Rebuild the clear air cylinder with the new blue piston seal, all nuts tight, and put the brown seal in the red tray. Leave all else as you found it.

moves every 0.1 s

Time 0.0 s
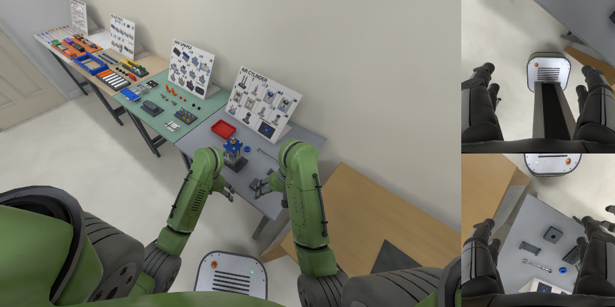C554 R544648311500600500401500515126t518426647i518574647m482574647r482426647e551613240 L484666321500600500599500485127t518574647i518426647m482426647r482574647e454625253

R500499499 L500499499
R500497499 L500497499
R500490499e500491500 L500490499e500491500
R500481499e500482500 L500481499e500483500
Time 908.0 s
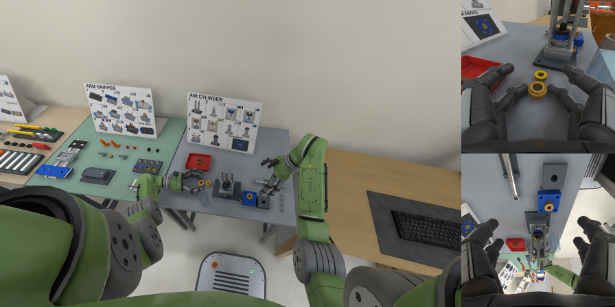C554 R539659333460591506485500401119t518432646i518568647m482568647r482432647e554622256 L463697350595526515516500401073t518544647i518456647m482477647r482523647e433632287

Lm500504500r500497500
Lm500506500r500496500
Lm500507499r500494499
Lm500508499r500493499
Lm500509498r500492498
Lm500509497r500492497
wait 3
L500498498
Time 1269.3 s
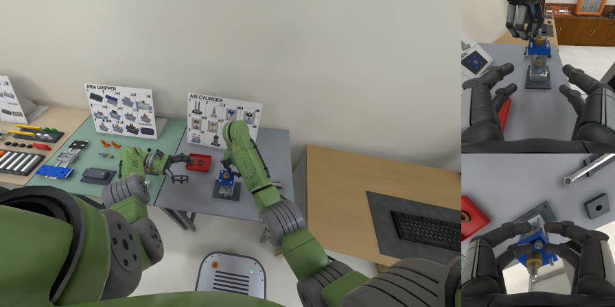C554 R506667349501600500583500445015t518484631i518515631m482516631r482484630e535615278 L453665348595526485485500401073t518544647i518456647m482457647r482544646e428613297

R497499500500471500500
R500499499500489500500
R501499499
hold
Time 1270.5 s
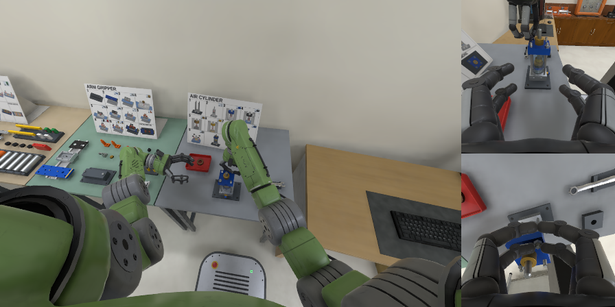C554 R506667350501600500591499460000t518493631i518506631m482511631r482487631e535614278 L453665348595526485485500401073t518544647i518456647m482457647r482544646e428613297

Rt500501499i500497498m500496498r500504498
Rt500507494i500487491m500485492r500514492
Rt500514488i500477481m500475483r500524484
Rt500518484i500472474m500469474r500531475
R501499498500503500500i500473475
R503499497500519500500m500469473r500531474e501500499
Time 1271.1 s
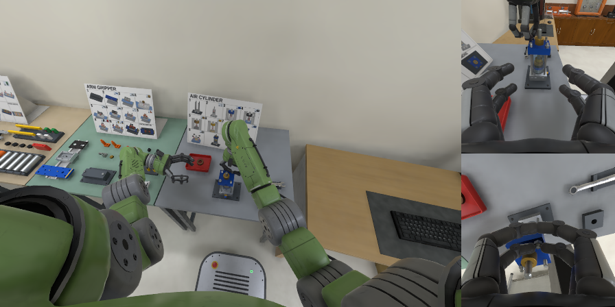C554 R506667349501600500590499456000t518494629i518504629m482511631r482488631e535614278 L453665348595526485485500401073t518544647i518456647m482457647r482544646e428613297

R505499495500537500500i500474476e503502497
R506499494501546500500
R505499493501548500500
R504499492500549500500
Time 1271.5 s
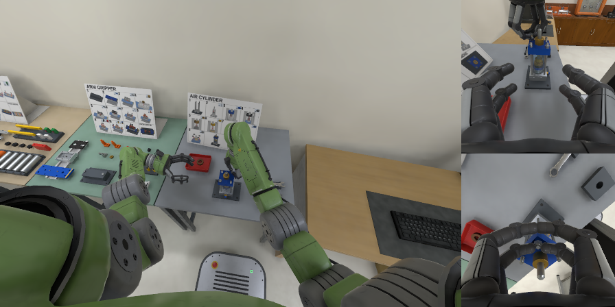C554 R508667348500600500552500415000t518494629i518504629m482511631r482488631e536617276 L453665348595526485485500401073t518544647i518456647m482457647r482544646e428613297

R503499493500546500500
R502499495500529500500
R501499498500511500500
hold
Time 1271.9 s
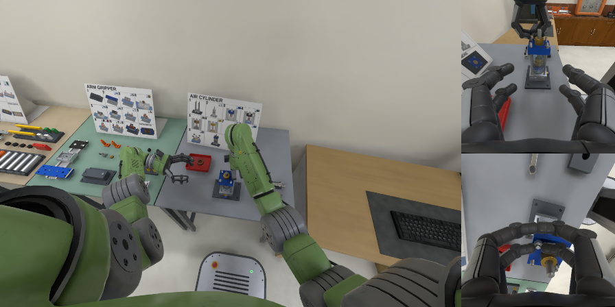C554 R508667346500600500511500401000t518494629i518504629m482511631r482488631e536619275 L453665348595526485485500401073t518544647i518456647m482457647r482544646e428613297

hold
R501499499500500500500m500469474
Rt500511491i500481484m500475481r500524482
Rt500500498i500497496m500490493r500510493
Rt500491501i500510501m500503499r500498499
Rt500491502i500512502m500505500r500496500
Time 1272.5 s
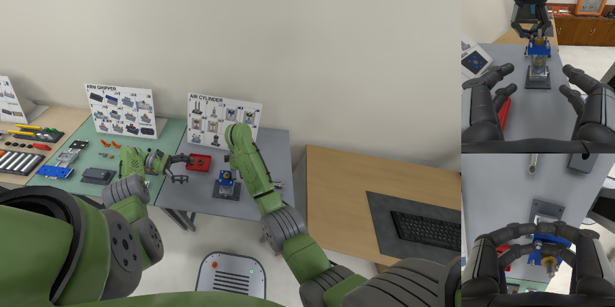C554 R508667346501600500511500401000t518492629i518505628m482511631r482488631e536619275 L453665348595526485485500401073t518544647i518456647m482457647r482544646e428613297

Rm500505500
hold
Rm500501500r500499500
R501500499500497500500
